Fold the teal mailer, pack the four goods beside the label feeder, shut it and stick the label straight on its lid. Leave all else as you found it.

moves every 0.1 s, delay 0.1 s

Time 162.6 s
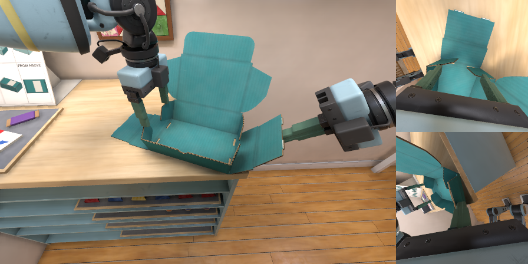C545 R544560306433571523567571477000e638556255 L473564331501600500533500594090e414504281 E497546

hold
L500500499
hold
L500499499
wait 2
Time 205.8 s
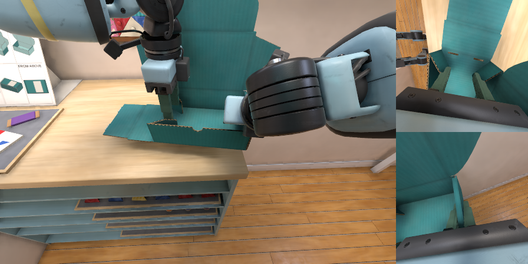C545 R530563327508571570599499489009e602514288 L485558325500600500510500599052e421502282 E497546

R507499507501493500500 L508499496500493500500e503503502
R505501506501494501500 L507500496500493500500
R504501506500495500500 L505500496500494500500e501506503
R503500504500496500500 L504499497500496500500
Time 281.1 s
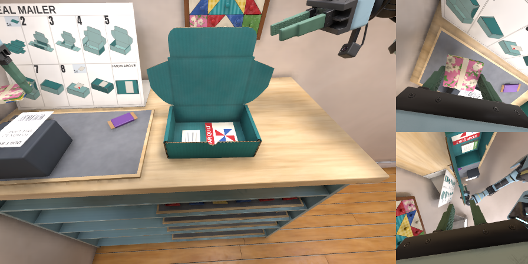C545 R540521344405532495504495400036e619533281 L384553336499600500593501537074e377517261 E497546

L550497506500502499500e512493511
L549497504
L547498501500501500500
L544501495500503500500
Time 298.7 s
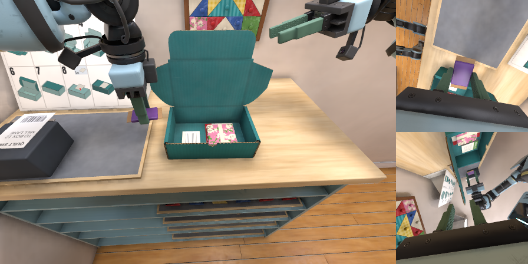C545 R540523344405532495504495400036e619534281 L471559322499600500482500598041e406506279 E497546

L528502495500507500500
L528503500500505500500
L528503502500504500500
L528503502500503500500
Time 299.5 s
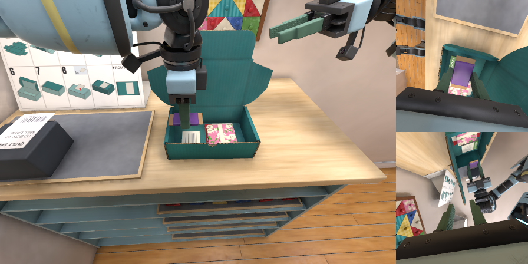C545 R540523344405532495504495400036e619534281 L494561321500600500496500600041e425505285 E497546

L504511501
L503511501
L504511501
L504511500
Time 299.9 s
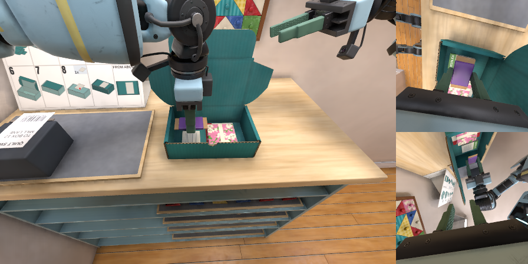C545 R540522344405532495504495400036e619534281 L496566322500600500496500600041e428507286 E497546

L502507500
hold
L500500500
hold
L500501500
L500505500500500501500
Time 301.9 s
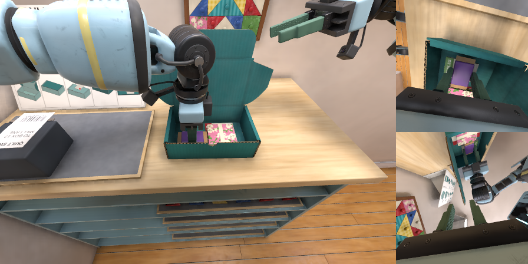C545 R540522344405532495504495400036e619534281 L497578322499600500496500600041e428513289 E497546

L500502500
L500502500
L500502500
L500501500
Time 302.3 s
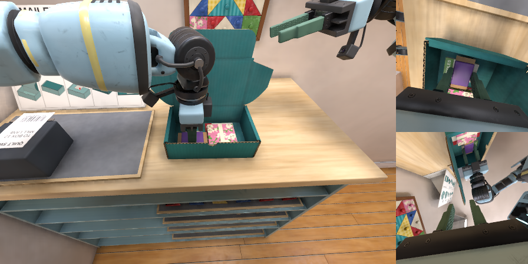C545 R540522344405532495504495400036e619534281 L497579322499600500496500600041e428514289 E497546

L500501500
L501502500
hold
L500500500
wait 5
L500500500500500500514
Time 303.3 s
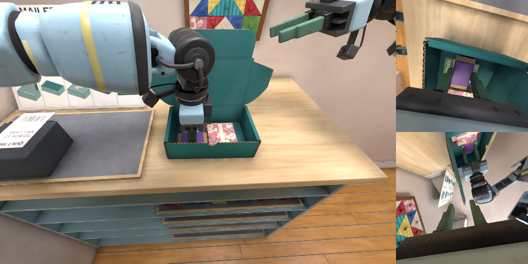C545 R540522344405532495504495400036e619534281 L497579322499600500496500600041e428514289 E497546

L501500500500500500508
hold
hold
hold
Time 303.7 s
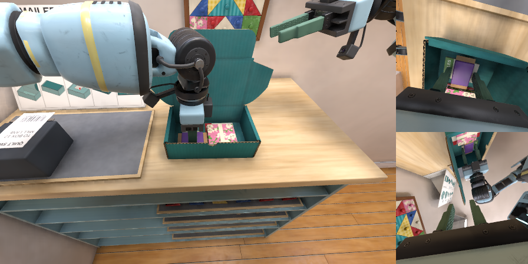C545 R540522344405532495504495400036e619534281 L497579322499600500496500600049e428514289 E497546

hold
L499498499
L499492499
L499487499
L500485500500500499500
L499484500
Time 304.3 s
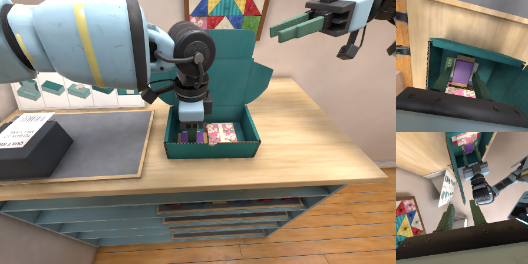C545 R540522344405532495504495400036e619534281 L497576321499600500496500600049e428512288 E497546

L498480499
L496477499
L496476499
L496478499
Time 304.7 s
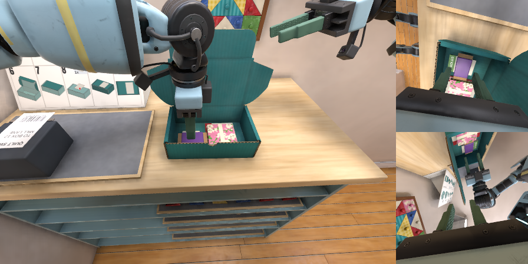C545 R540522344405532495504495400036e619534281 L496568321500600500496500600049e427509287 E497546

L498487499
hold
hold
L491494501500500495497
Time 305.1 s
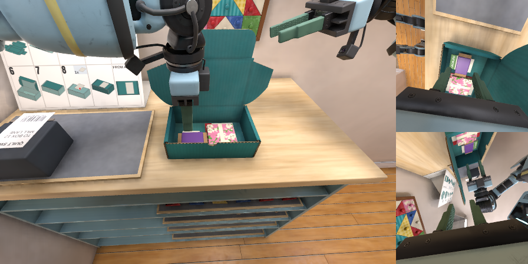C545 R540522344405532495504495400036e619534281 L495562321500600500496500600049e426507286 E497546

L482487501501500490497
L477483501501500487497
L478482501500500487500e463502488
L478481501500500488497
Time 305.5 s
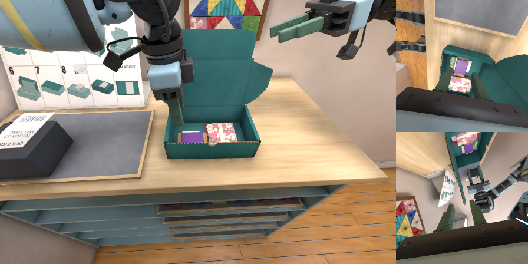C545 R540522344405532495504495400036e619534281 L489557321512599501496500600043e415507283 E497546

L479481501500500488500
L479480505500500486497
L480480510500500485500
L481481512501500485497
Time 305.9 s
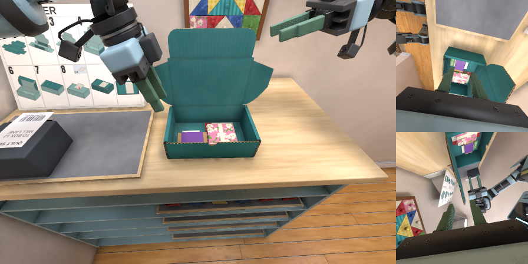C545 R540522344405532495504495400036e619534281 L479549322531595501496500600037e400510277 E497546

L482482512501500485500
L482481511500500484497
L482483511500500485500
L488489514500500488500
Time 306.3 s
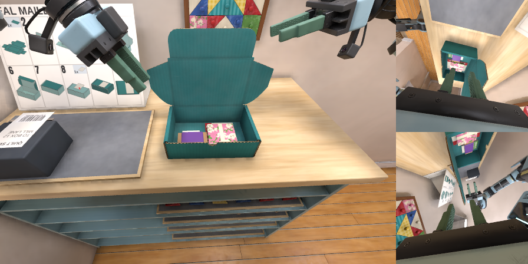C545 R540522344405532495504495400036e619534281 L471540327552585502496500600031e390515273 E497546

L496495516499500491500
L501498517499500493500e504504505
L500498517499500494500
L499498517499499493503
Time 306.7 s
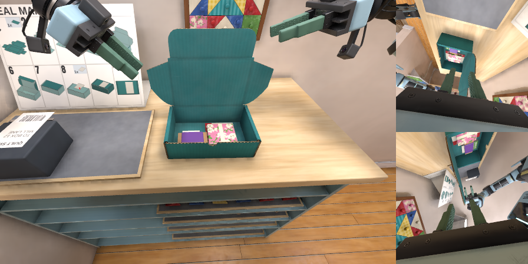C545 R540522344405532495504495400036e619534281 L468537333564576502496501600031e389520274 E497546

L498499516499499493500
L499499510500500496496
hold
hold
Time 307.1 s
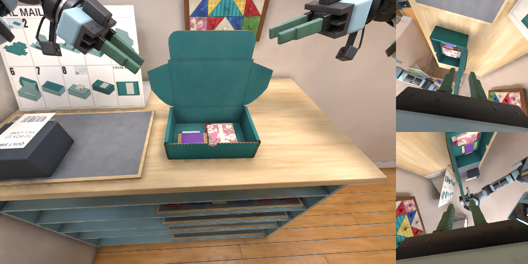C545 R540523344405532495504495400036e619534281 L468537340571571501496503600030e391523276 E497546

hold
hold
hold
R494502499500500500494e498505503 L504503502500500500496
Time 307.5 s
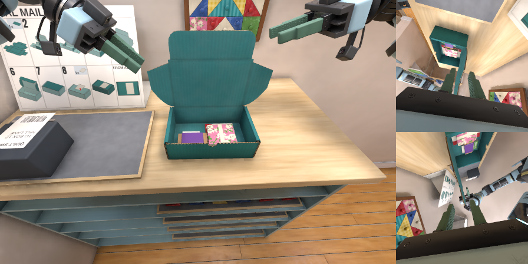C545 R540523344405532495504495400036e619534281 L468537340571571501496502600030e391523276 E497546

R488503499499500501500 L509506503
R485504499e495509505 L511507503
R485503498500500501492 L511506503500500500497
R485505498 L512510501
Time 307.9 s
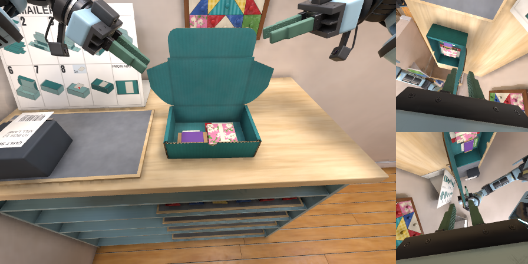C545 R535523343405531494504494400023e618536282 L471538341571571501496502600023e393523278 E497546

R486505499 L513513501500500500497
R486505500 L513513501
R486505499500500500494 L512512500500500500496
R489503499 L509509500
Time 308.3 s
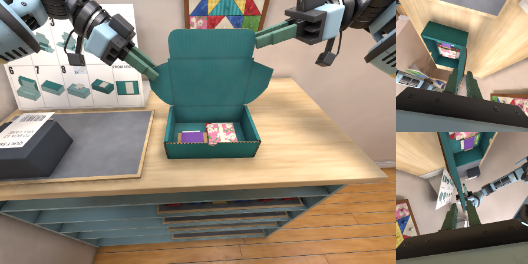C545 R529525343405531494504494400016e616537283 L477544341571571501496502600016e395525279 E497546

R493502499 L506506500
R495501499 L504504500
R495501500 L503504500
hold
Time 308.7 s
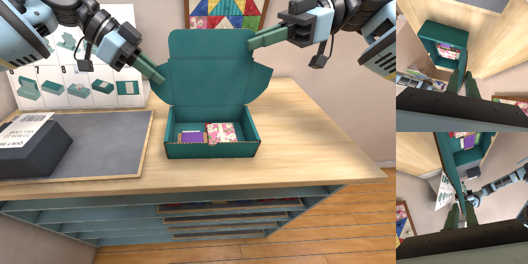C545 R526526343405531495504494400016e615538284 L479546341571571501496502600016e396526280 E497546

R499501500
hold
hold
R500500500500500500484 L500500500500500500484
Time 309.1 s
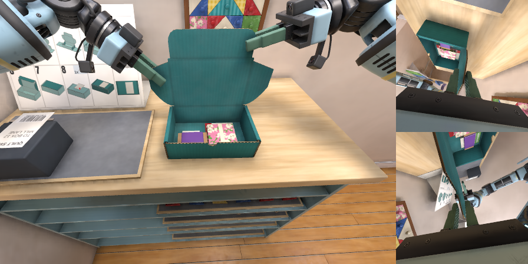C545 R525527343405531494504494400016e615538284 L479547341571571501496502600016e396526281 E497546

hold
hold
hold
hold
hold
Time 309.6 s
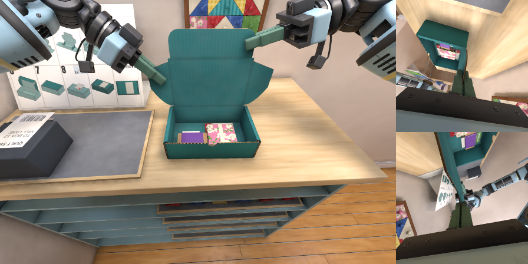C545 R525527343405531495503494400002e615538284 L479547341571571501496502600002e396526281 E497546

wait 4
R500499498503499500500
R500499497507499500500
R501500496510499500500
R501501496512498501500
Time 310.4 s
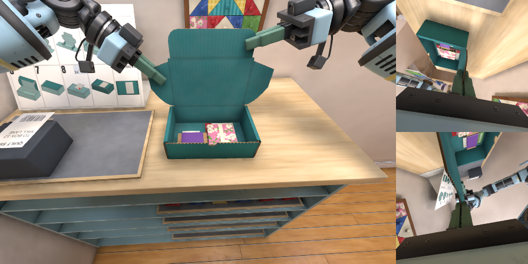C545 R525526342405531497503499400002e616538284 L479547341571571501496502600002e396526281 E497546

R501501496512498501500
R501500496513499500500
R501500496514499500500e507501494
R501500496514498501500
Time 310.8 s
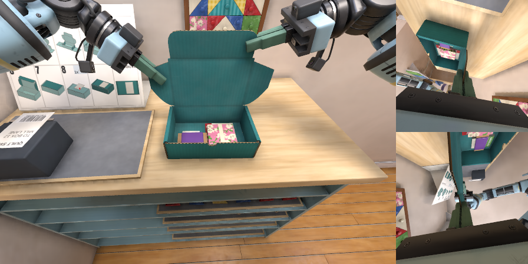C545 R526527341405531503503517402002e619540281 L480547341571571501496502600002e396526280 E497546

R501501496515498501500
R501501496515499501500
R501501496516499501500
R501502495516498501500
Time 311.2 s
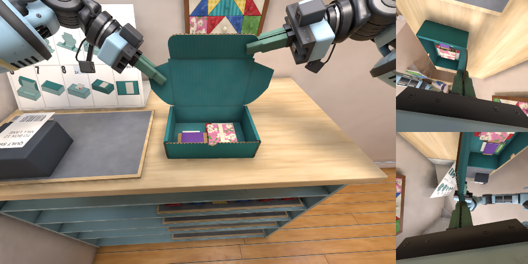C545 R526527340405529509503538407002e622542279 L480547341571571502496501600002e396526281 E497546

R501502496517498501500
R501503496517498501500
R501503496517499501500
R501503496516499501500e506506493
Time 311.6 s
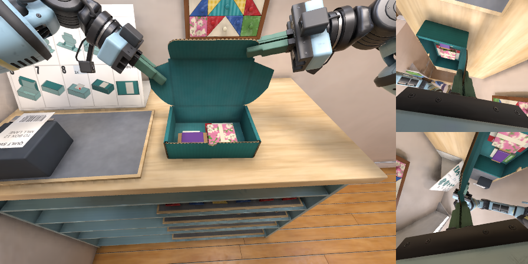C545 R526528338404525515503559419002e624545276 L480547341571571502496501600002e396526281 E497546

R501503496516498500500
R501503496516498500500
R501502497510498500500
L499500501
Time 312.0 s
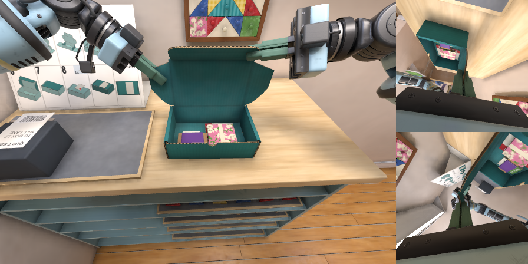C545 R526529337404520521502576435002e627548273 L480547341571571502497501600002e396526281 E497546

hold
hold
R501502498507498501500
R501504497514498501500
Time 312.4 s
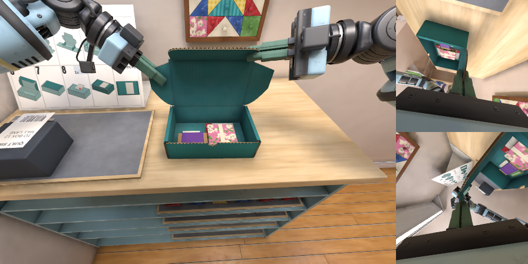C545 R526529337404520522502579438002e627548273 L480547341571571501497501600002e396526281 E497546

R501504497517498501500
R501504497516498500500
R501505497516499500500
R501505497517499500500
